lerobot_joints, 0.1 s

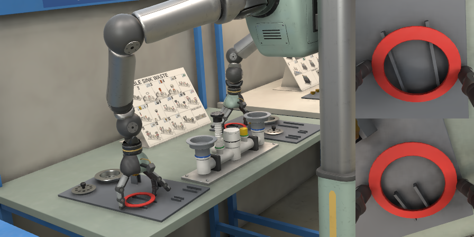R joints 69 43 -107 67 -51 -6 48, 569 -375 25, 9 -2 -100, 39 92 2, 100, tips 0 -62 144, 23 100 132, 0 56 147, -23 98 134. L joints 73 68 -121 100 -43 -13 15, 371 422 28, 0 -2 -100, 22 97 -2, 99, tips 0 61 145, 23 -95 136, 0 -56 147, -23 -96 135. Torso joints 938. Base. Camera -706 1397 641, 65 -72 -25, -75 -65 -9
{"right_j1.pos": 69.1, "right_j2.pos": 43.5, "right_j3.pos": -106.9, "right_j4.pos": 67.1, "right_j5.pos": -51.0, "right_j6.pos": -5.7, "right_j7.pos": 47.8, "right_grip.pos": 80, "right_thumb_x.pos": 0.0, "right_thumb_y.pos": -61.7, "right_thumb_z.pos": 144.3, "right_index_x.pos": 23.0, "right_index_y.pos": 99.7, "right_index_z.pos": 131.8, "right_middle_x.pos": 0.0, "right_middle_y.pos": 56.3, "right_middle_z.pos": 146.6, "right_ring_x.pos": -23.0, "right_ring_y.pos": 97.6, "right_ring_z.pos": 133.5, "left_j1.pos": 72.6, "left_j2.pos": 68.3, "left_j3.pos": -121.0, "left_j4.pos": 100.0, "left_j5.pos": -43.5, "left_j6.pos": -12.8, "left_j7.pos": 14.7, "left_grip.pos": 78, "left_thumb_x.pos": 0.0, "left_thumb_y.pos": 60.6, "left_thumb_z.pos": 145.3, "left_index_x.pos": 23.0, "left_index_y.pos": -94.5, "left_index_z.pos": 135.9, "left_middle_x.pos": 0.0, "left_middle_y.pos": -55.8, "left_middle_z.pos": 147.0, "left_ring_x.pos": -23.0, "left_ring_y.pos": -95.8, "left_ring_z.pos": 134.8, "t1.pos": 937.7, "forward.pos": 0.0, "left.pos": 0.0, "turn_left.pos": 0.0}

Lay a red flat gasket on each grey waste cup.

{"right_j1.pos": 69.8, "right_j2.pos": 44.5, "right_j3.pos": -106.5, "right_j4.pos": 68.7, "right_j5.pos": -51.6, "right_j6.pos": -5.8, "right_j7.pos": 48.0, "right_grip.pos": 67, "right_thumb_x.pos": 0.0, "right_thumb_y.pos": -57.1, "right_thumb_z.pos": 146.1, "right_index_x.pos": 23.0, "right_index_y.pos": 96.1, "right_index_z.pos": 134.9, "right_middle_x.pos": 0.0, "right_middle_y.pos": 47.7, "right_middle_z.pos": 147.5, "right_ring_x.pos": -23.0, "right_ring_y.pos": 96.0, "right_ring_z.pos": 134.6, "left_j1.pos": 73.5, "left_j2.pos": 69.4, "left_j3.pos": -120.5, "left_j4.pos": 101.4, "left_j5.pos": -44.9, "left_j6.pos": -12.9, "left_j7.pos": 14.8, "left_grip.pos": 67, "left_thumb_x.pos": 0.0, "left_thumb_y.pos": 55.7, "left_thumb_z.pos": 145.8, "left_index_x.pos": 23.0, "left_index_y.pos": -91.2, "left_index_z.pos": 137.8, "left_middle_x.pos": 0.0, "left_middle_y.pos": -49.4, "left_middle_z.pos": 147.6, "left_ring_x.pos": -23.0, "left_ring_y.pos": -90.0, "left_ring_z.pos": 139.1, "t1.pos": 937.8, "forward.pos": 0.1, "left.pos": 0.0, "turn_left.pos": 0.0}
